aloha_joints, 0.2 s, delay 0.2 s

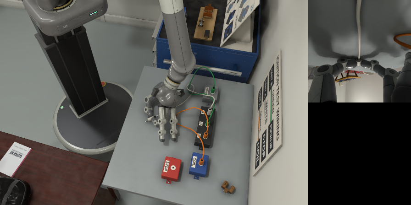R joints -47 67 -28 96 -21 45 38, 565 71 9, 3 -58 -81, 98 -15 14, 8, tips 0 -19 158, 30 125 157, 0 12 161, -30 124 157. Torso joints 907. Base. Camera 1028 -248 976, -45 32 -83, 61 79 -2
[-0.815, 1.161, -0.486, 1.669, -0.360, 0.787, 0.659, 0.05, 0.000, -0.019, 0.158, 0.030, 0.125, 0.157, 0.000, 0.012, 0.161, -0.030, 0.124, 0.157, 0.907, 0.000, 0.000, 0.000]

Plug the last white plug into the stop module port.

[-0.824, 1.122, -0.496, 1.693, -0.370, 0.803, 0.646, 0.00, 0.000, -0.008, 0.151, 0.030, 0.114, 0.165, 0.000, -0.006, 0.149, -0.030, 0.114, 0.165, 0.907, 0.000, 0.000, 0.000]
